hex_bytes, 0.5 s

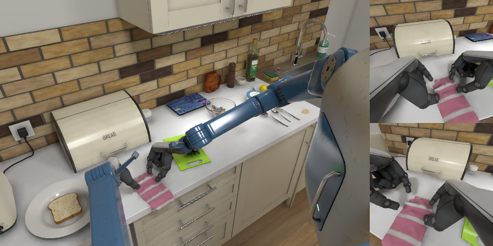R -143 834 811, -38 87 -32, -63 1 78, 20, tips 22 37 176, 22 94 177, 9 62 104, -14 57 93, -30 56 83. L -223 798 742, 39 87 30, 64 -2 -77, 28, tips 21 -32 177, 22 -101 178, 9 -62 105, -14 -57 93, -30 -55 85. Camera 1765, -1 58 82, 100 2 0

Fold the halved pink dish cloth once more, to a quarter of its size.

800800800800800800EE87FC8168097FB7FA8048037FE7A480280B7AC8068137BD7F27C08356286BDA07E4680279380080C85D7FC800800800800800800800800800
